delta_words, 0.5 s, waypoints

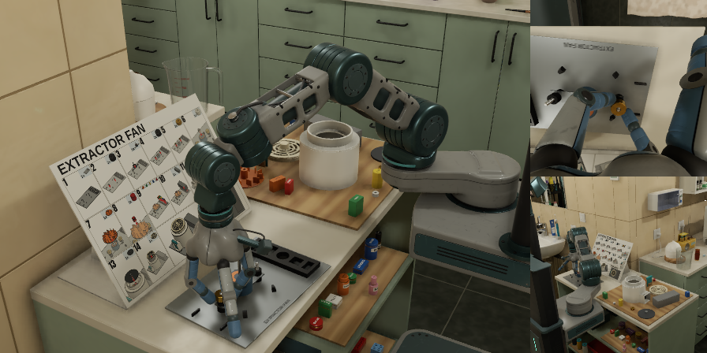R -91 751 946, 1 100 1, -97 1 -25, 20, tips 0 -19 159, 125 0 137, 0 19 158, -127 0 135. Base. Camera 797, -1 47 88, 100 1 0

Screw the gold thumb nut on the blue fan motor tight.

R left 1 cw 11 close 15t500511493i500500500m500490496r500500500 B500500500
